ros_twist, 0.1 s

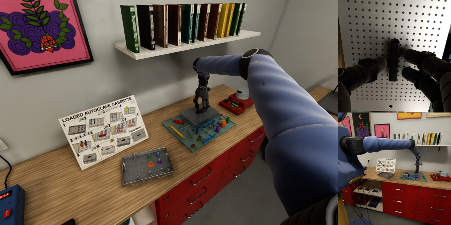R 926 -668 77, -3 -1 -100, -98 -19 3, 24, tips 0 -24 176, 15 22 178, -15 22 178. Base. Camera 138 -46 756, 73 -34 -59, -42 -91 0

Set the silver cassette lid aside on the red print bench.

twist: {linear: {x: -0.004, y: 0.001, z: -0.031}, angular: {x: -0.01, y: 0.07, z: 0.03}}
gripper: {position: 0.024}
thumb: {thumb_x: 0.000, thumb_y: 0.000, thumb_z: 0.000}
index: {index_x: 0.000, index_y: 0.000, index_z: 0.000}
middle: {middle_x: 0.000, middle_y: 0.000, middle_z: 0.000}
cmd_vel: {linear: {x: 0.000, y: 0.000}, angular: {z: 0.00}}
